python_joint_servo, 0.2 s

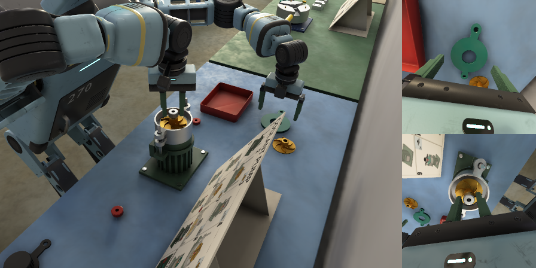R joints 157 16 -109 107 -57 75 137, 414 -25 193, 0 -1 -100, -84 -55 0, 32. L joints 124 41 -100 74 95 -85 -56, 613 307 56, -1 0 -100, 100 1 -1, 110. Torso joints 367. Base. Camera 793 -615 707, -34 68 -65, 88 47 3
right.servo_j([2.744, 0.277, -1.907, 1.869, -0.994, 1.300, 2.392])
right.gripper.move(0.032)
left.servo_j([2.170, 0.714, -1.746, 1.300, 1.662, -1.476, -0.983])
left.gripper.move(0.110)
torso.move(0.367)
base.move(0.000, 0.000, 0.000)

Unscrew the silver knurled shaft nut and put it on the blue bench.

right.servo_j([2.760, 0.271, -1.924, 1.866, -0.979, 1.287, 2.509])
